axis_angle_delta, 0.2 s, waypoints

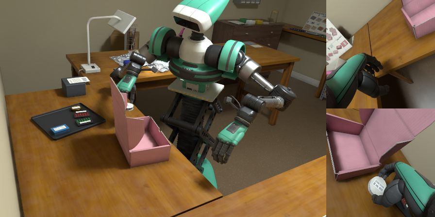R 473 -135 931, 1 0 -100, 100 7 1, 49, tips 15 14 124, 24 78 125, 6 78 125, -11 42 56, -22 42 51. L 562 368 917, -1 1 -100, -93 37 1, 47, tips 15 -16 125, 21 -78 126, 4 -78 125, -13 -78 122, -27 -80 109. Base. Camera 1427 564 1525, -79 -42 -46, -50 86 8

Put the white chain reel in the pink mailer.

right position: -2.7 4.5 0.5; rotation: -0.08 0.15 0.99 3.0; gripper: 3.4; thumb: 0.1 1.7 -0.2; index: -0.1 -1.0 -0.1; middle: 0.0 -0.8 -0.2; ring: 0.0 0.0 0.0; little: 0.0 0.0 0.0
left position: 0.0 0.0 0.0; gripper: 4.7; thumb: 0.0 0.0 0.0; index: 0.0 0.0 0.0; middle: 0.0 0.0 0.0; ring: 0.1 -0.1 0.0; little: 0.0 0.0 0.0
base: 0.0 0.0 0.0
